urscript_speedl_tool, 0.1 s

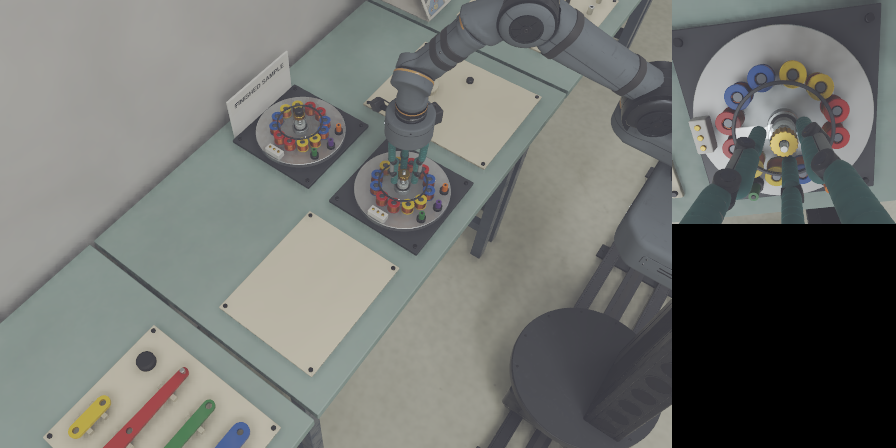R 131 1106 854, 1 100 0, 3 0 100, 36. Base. Camera 2035, -2 84 55, 100 2 0

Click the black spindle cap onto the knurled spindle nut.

speedl(in_tool([0.000, -0.007, -0.039, 0.00, 0.00, 0.00]), a=5)
rq_move(183)
set_base([0.000, 0.000, 0.00])
